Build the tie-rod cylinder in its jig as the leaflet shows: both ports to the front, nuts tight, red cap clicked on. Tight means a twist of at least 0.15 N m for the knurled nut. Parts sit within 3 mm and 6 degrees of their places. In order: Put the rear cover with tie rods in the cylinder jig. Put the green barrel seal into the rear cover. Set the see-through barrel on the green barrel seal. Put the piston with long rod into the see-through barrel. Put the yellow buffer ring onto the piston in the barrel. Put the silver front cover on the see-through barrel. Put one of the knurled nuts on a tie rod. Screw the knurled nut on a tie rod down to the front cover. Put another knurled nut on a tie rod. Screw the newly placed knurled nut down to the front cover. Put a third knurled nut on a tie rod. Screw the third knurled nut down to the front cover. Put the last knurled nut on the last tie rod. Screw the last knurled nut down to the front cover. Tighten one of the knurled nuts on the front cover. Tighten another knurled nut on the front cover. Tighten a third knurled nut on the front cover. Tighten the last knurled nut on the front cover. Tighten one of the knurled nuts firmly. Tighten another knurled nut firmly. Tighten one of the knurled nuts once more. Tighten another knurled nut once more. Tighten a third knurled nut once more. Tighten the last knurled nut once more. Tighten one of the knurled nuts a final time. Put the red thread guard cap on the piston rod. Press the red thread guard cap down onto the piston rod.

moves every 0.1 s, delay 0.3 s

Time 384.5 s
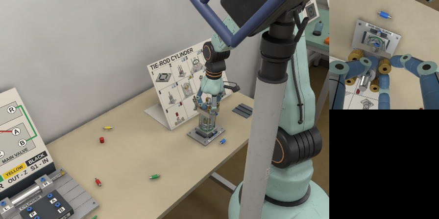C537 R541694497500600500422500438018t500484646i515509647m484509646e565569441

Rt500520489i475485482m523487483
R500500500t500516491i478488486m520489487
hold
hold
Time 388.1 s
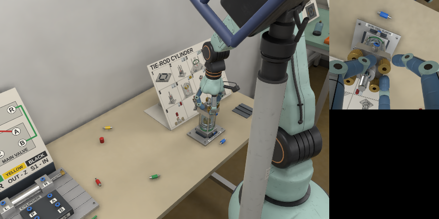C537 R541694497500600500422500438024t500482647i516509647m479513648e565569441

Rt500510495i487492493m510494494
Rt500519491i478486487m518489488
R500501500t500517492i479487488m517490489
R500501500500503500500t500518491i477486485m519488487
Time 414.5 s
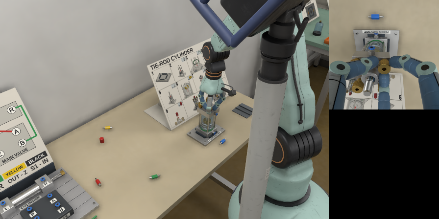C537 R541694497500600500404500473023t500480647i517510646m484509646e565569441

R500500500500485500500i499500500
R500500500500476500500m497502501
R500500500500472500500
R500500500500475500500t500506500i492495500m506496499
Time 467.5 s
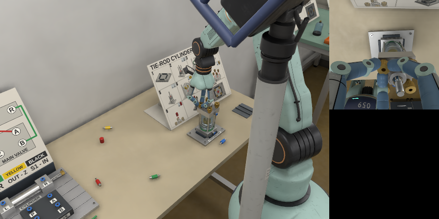C537 R533694506500600500598500520013t500486643i510508643m485505644e561573447

R500502501500532500500
R500502501500520500500i477488484m523489484
Rt500512494i481492489m516490490
R500501501500500500500t500504498i493498497m505495497
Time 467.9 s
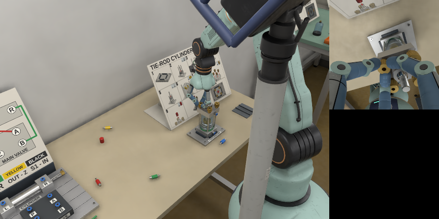C537 R533694505500600500598500478013t500485643i514504643m490510643e561573447

R500500501500497500500t500499500i500501500m498499500
R500499501499493500500t500498500i501501500m498500500
R500498501499490500500i501501500
R500499501500493500500
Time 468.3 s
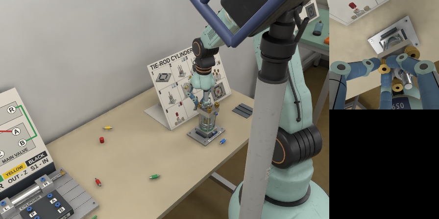C537 R533694506500600501597500474015t500484644i515504644m488511644e561573447

R500499500
hold
Rm502499499
Rt500499500i501501500m501500499
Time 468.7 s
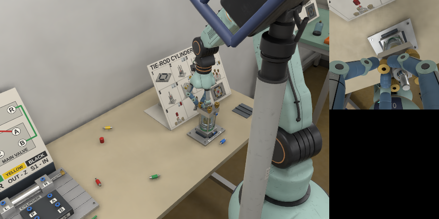C537 R533693506500600500599500484018t500483644i516505644m486511644e561573447

Rm500500499
Rt500499500
Ri501500500
R500500500500499500500
R500500500500491500500
R500500500500484500500t500500503i498503503m498498503
R500500500500488500500t500506503i493500503m503495503
R500500500500495500500t500508502i492499502m504495503
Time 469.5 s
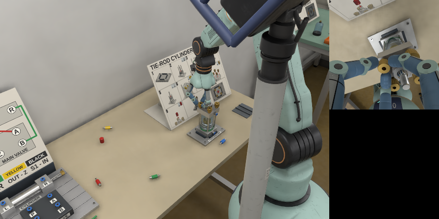C537 R533693506500600500599500486020t500482644i517506644m486511643e561572447

Rt500501500i499500500m500499500
Rt500502497i496498496m504497496
R500501500t500503496i495497495m506496495
Rt500507497i493496496m508495496
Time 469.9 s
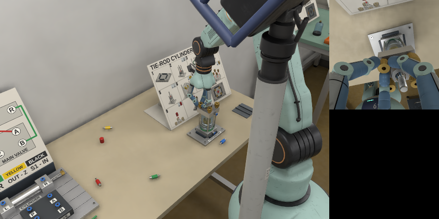C537 R533693506500600500600500501016t500485648i513508648m486509648e561572447

hold
hold
Ri493496497
hold
hold
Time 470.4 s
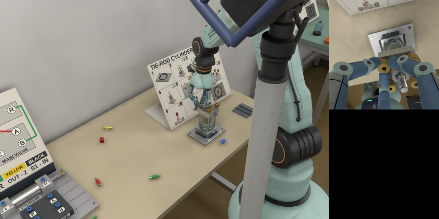C537 R533693506500600500600500501015t500485646i513507646m486509646e561573447

R500501500m508495496
R500502500t500507497i492495496m509495496
R500503499
Rm509494496
R500503500
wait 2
R500504500
R500505500
R500506499
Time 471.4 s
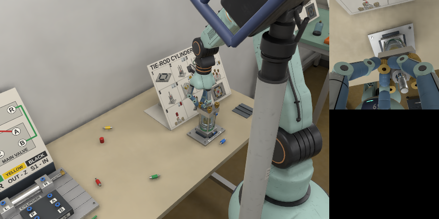C537 R533693506500600500600500500014t500485646i513507646m487509646e561573447

hold
hold
hold
hold
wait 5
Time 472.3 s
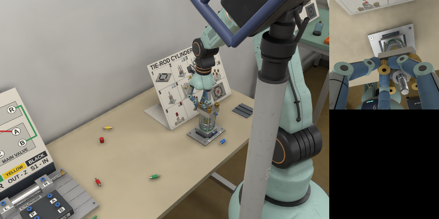C537 R533694506500600500600500500014t500485646i513507646m487508646e561573448

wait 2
R500503500t500510495i488492494m514492493
R500501500t500509496i490494495m512493494
R500500500t500503499i496498499m504498499
R500499500t500499500i501501500m499501500
R500496500t500497500i503502500m497502500
R500492500500499500500t500495500i504502500m496502500
R500488499500493500500t500493500i506503500m494503500
R500488499500487500500t500504501i497499501m503497501
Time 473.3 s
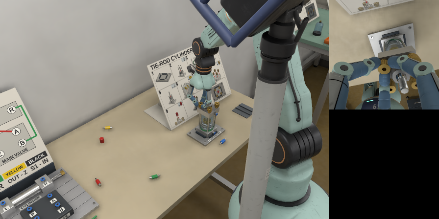C537 R533693506500600500600500500018t500484646i515508646m485510646e561572447

R500492500500486500500t500504500i497499500m503497500
R500497500500488500500t500505500i496498500m504497500
R500501500500495500500t500506500i495497500m505497500
R500502500500502500500t500505500
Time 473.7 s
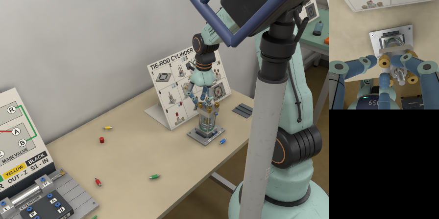C537 R533689505500600500599500513022t500482647i517509647m483510647e562571444

Rt500505500i496498500m505497500
Rt500506500i495497500m505497500
Ri495497500m505497500
Rt500506500i495497500m505497500
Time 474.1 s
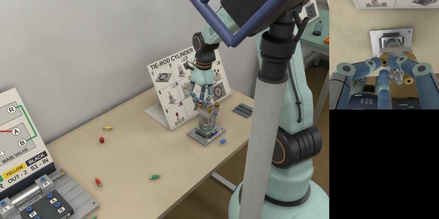C537 R533689506500600500598500518009t500488647i512507647m488507647e562571445

Rt500502499m503498499
Rt500506497i493496496m507496496
Rt500511494i487493492m513492492
R500502500t500516492i482490488m518489488
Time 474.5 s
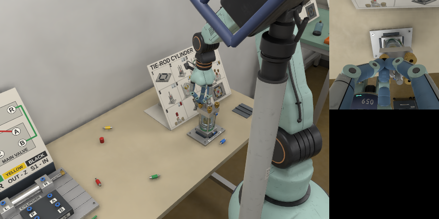C537 R533689505500600500598500518000t500493647i507504648m493504647e562571445

R500504500t500515492i482489488m518489488
R500505500i483489488
R500505500
R500507500
R500509500
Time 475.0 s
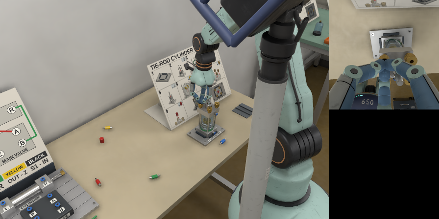C537 R533690505500600500598500518000t500495647i506504647m494504647e562571445

R500511500
R500513500
R500514500
R500514501499500499500
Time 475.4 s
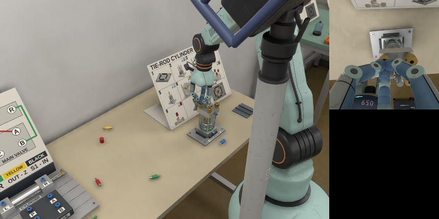C537 R533690505499600501598501518000t500495647i506504647m494504647e562571445

hold
hold
R500514500499505500500
R500514500499510500500
R500514501500512499500
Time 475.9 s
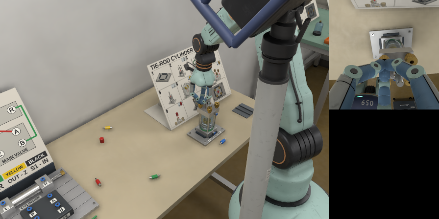C537 R533690505500600501598500518000t500495647i506504647m494504647e562572446

R500514501500512499500
R500513501499512500500
R500513501499512500500
R500513501499512499500
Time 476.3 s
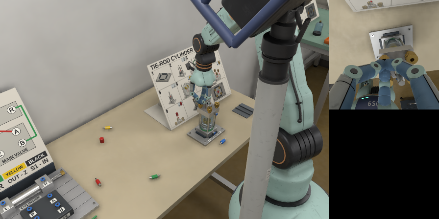C537 R533690505500600501600500505000t500495646i506504647m495504646e562571445

R500513501499512499500
R500513501500507500500
R500513501500503500500
hold
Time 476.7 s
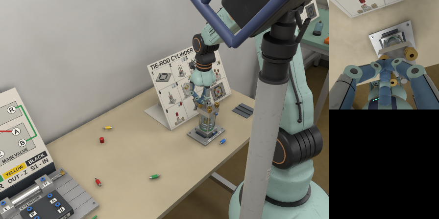C537 R533690505500600500599500487000t500495646i506503646m495505646e561572446

hold
R500510501
R500507501
R500504501
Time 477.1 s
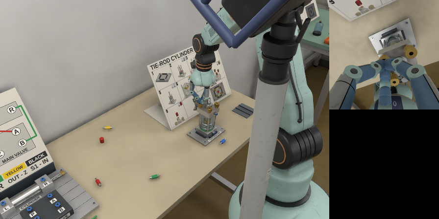C537 R533690505500600501599500483000t500495646i506503646m495505646e562571445

R500500501
R500498501
R500497500m517489488
hold
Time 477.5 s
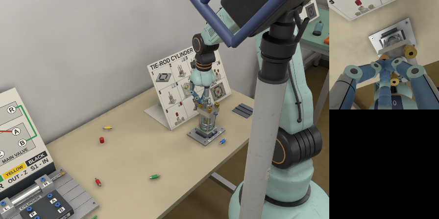C537 R533690506500600500599500483000t500495647i506504647m495505647e562571445

hold
R500500500
hold
hold
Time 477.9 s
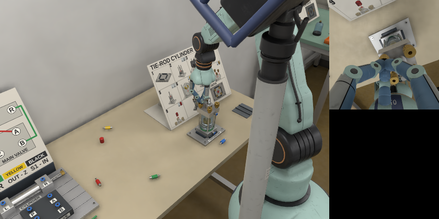C537 R533689506500600500599500483000t500495647i506504647m495504647e562571445

hold
Rt500511493i485491490m514491490
Rt500499497i497498495m502497495
Rt500485499i511506499m489505499
Rt500481500i515509500m484508500
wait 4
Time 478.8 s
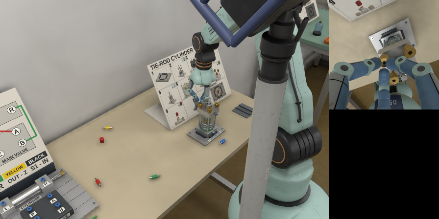C537 R533689506500600500599500483023t500479646i516509646m484509646e562571445

hold
hold
R499497503500493500500t500504500i496498500m504498500
R498494507500486500500
R499495509500483500500t500504500i496498500m504498500
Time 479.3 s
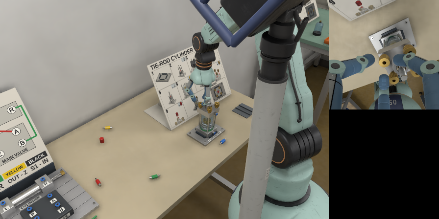C537 R533689506500600500599500483034t500475646i521512646m478512646e562571445

R501496510500483500500t500504500i496497500m504498500
R503497509500483500500t500504500i496498500m504498500
R504498509500483500500t500504500i496497500m504498500
R506500508500484500500t500504500i496498500m504498500
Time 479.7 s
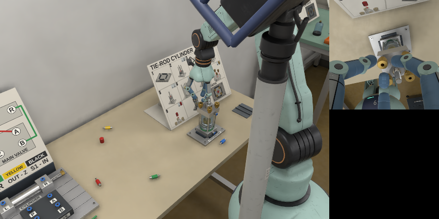C537 R532686509500600500600500506024t500480646i517510646m483510646e562572446

R507501507500484500500t500504500i496498500m504498500
R508501506500483500500t500504500i496498500m504498500
R508501505500483500500t500504500i496497500m504497500
R509502503500484500500t500504500i496497500m504497500
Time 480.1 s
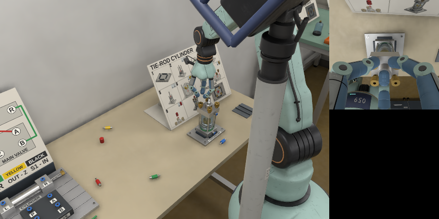C537 R535686513500600500595500531013t500485646i512507647m487508647e563572448

R510504501500484500500t500504500i496497500m504497500
R509506500500483500500t500504500i495497500m505498500
R508506499500485500500t500504500m505498500
R505504499500491500500t500505500
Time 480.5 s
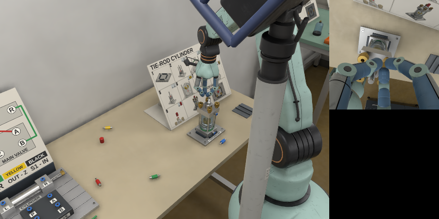C537 R539687514500600500584500554003t500490646i508504647m492504647e564573449

Rt500503499i495498498m504498498
Rt500507496i489494494m510494494
Rt500512493i483490489m516490489
Rt500514492i480489487m519489487
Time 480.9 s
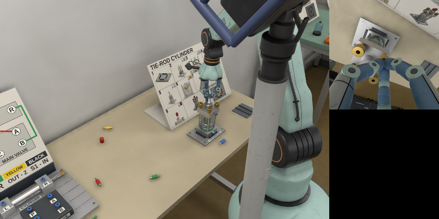C537 R541689514500600500576500565000t500492647i506504648m494504648e564573449

R500502499i481489487
R500504499
R500506499
R500507500
R500509500
R500511499
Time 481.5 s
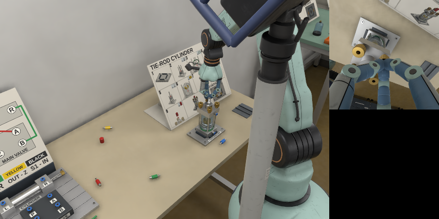C537 R541690514500600500576500565000t500493647i505503647m494503647e564573450

R499514499
R499515499
R499516499499505499500
R499516499499510499500
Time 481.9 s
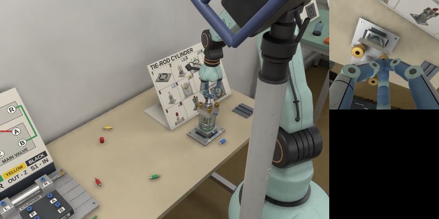C537 R541690514499600501576500565000t500493647i505502647m494502647e564573450

R499516499499513500500
R500516499499515500500
R500515499498516500500
R499515500498516500500
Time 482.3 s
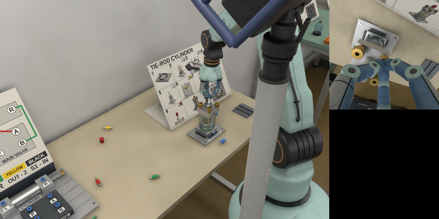C537 R541690514500600501582499558000t500493646i505502647m495503647e564573450

R499515499499513500500
R499515499499509500500
hold
hold
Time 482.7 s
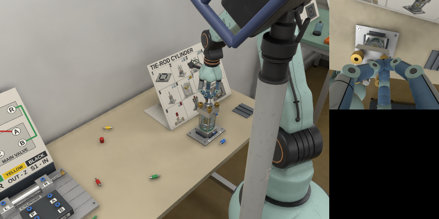C537 R541690514500600501592500538000t500493646i506502647m495503646e564573450

R499515499499501500500
hold
hold
R499511499
R500506499
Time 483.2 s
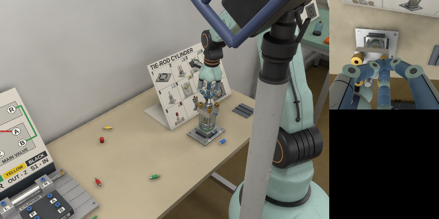C537 R541690514500600501594500533000t500493646i506502647m495503646e564573449

R500501499
R500497499
R500497500
hold
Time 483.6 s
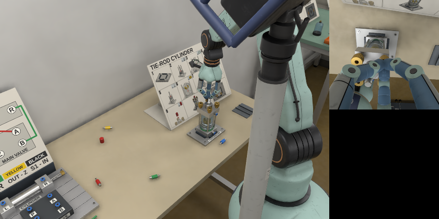C537 R541690513500600501594500533000t500493646i506502647m495503647e564573449

hold
R500500500500494500500
R500500500500488500500t500509495i487493491m513493491
R500500500500485500500t500501498i497499496m503498496
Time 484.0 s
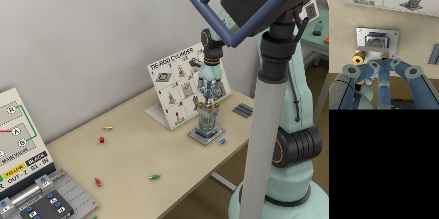C537 R541689513500600500595500533000t500493646i505503647m494503647e564573449

R501500500500485500500t500503500i498499499m502499499
R501500500500485500500t500508496i488494493m511494493
R500500500500485500500t500519489i475486482m525486482
R500500500500485500500t500528479i464479465m535479466
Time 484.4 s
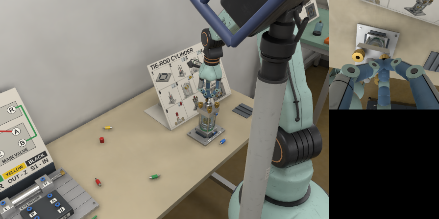C537 R541688514500600500586500551000t500492646i507503647m493504646e564572449

R500500500500486499500t500530476i462478460m537478461
R500500500500492499500
hold
hold
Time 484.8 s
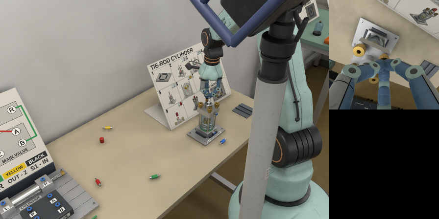C537 R541688514500600501572500569000t500494646i505503646m495503646e564572449

R500503500
R500506499
R500507499
R500508500
R501510500
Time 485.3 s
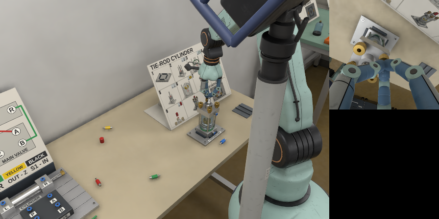C537 R541689514500600500571499570000t500495645i505503646m495503646e564573449

R501513499499500500500
R500516499
R500518499499501500500
R500518499499507500500i463479462
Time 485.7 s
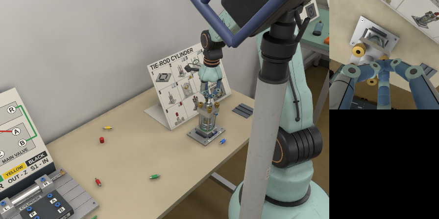C537 R541690514500600501571499570000t500494646i505502646m495502646e564573450

R500518499498514500500
R500518499498518500500
R500518499498521499500m536479463
R499518499499522499500
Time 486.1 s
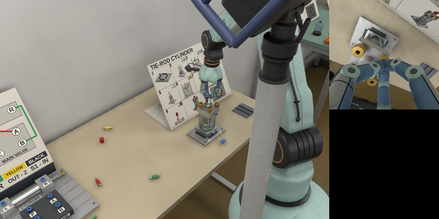C537 R541690514499600502576499565000t500494645i505502646m495502645e564573450

R499518499499520500500
R500518499498517500500t500529478
R500518499498513500500m536479463
hold
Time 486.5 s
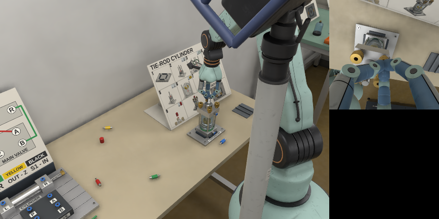C537 R541690514500600502592499540000t500494645i505502646m496503645e564573450

R500518499499503499500
hold
R500518499498501500500
hold
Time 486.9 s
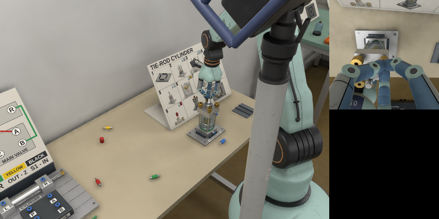C537 R541690514500600502596500527000t500494645i505502646m496503645e564573450

hold
R500512499
R500506499
R500501499
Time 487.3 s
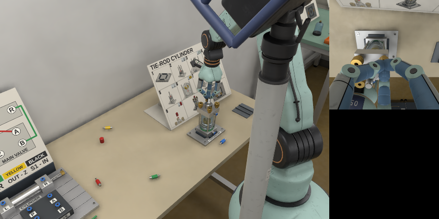C537 R541690514499600501597500526000t500494645i505502646m496503645e564573450

R500496498
R501496499i463479461m536479462
hold
R500500500
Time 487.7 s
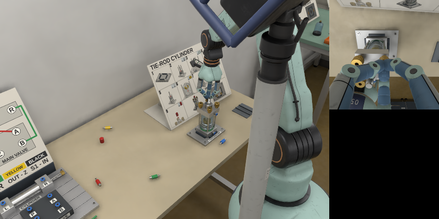C537 R541690514500600500597500526000t500494645i505502646m495503646e564573449

hold
hold
hold
R503498501500493500500t500526481i466481466m533481467
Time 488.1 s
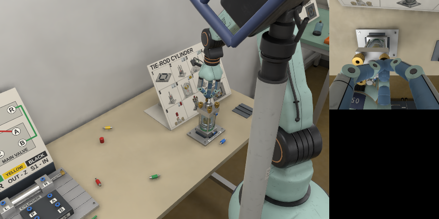C537 R541689513500600500597500526000t500494645i505502646m495503646e564573449

R506495502500485500500t500513491i480489483m519489484
R508495501500482500500t500497499i500501497m499500497
R509497500500483500500t500491501i508505500m492505500
R509498499500483500500m492505501
R509498498500482500500m494504502
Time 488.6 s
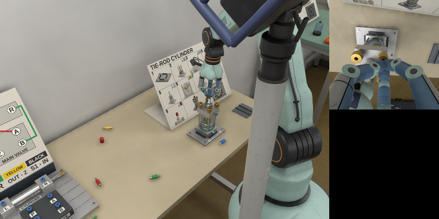C537 R543687514500600500591500542000t500492645i506503646m494503645e565572448

R508499497500482499500i503502501
R507499496500482499500
R506500494500483500500
R506501493500483500500
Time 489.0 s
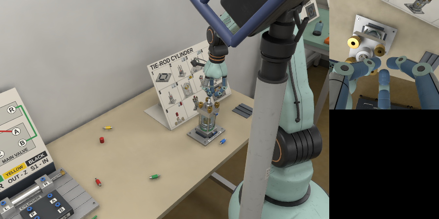C537 R546686513500600500579500562013t500485646i513507646m487507646e567571447

R505501493500483500500
R503502492500483500500t500505500i496498500m504498500
R501503491500482500500
R500504491499482500500t500502500i498499500m502499500
